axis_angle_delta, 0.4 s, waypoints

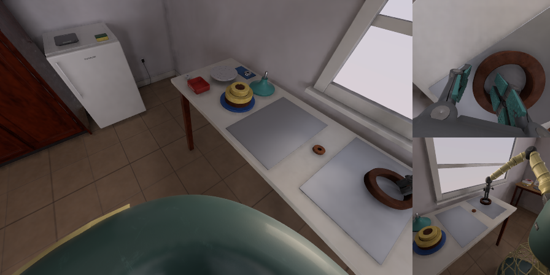R 640 -528 43, 0 0 -100, -20 98 0, 52. Camera 117 34 602, 55 28 -79, 46 -89 0

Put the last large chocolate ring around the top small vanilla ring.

position: 0.0 0.0 0.0; rotation: -0.94 0.22 0.25 0.3; gripper: 0.0
